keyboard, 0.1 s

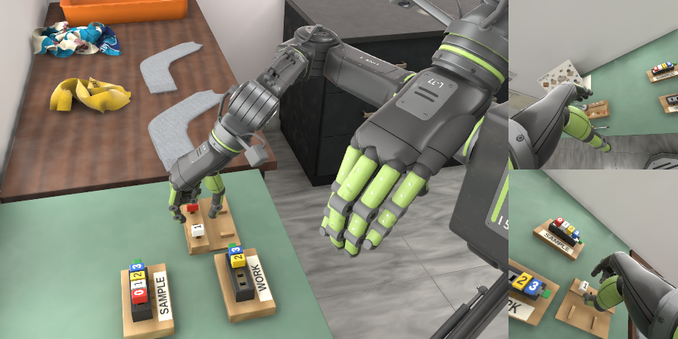R -92 573 657, 1 100 0, -97 1 -24, 24, tips 15 20 124, 16 74 125, 6 44 74, -10 40 65, -21 39 58. L 125 305 365, 0 100 0, 83 0 56, 96, tips 15 12 123, 21 -106 124, 4 -106 125, -13 -107 122, -28 -104 102. Base. Camera 649, 1 59 81, 100 -1 0

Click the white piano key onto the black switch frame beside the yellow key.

R> f2 x1 little 0 0 1
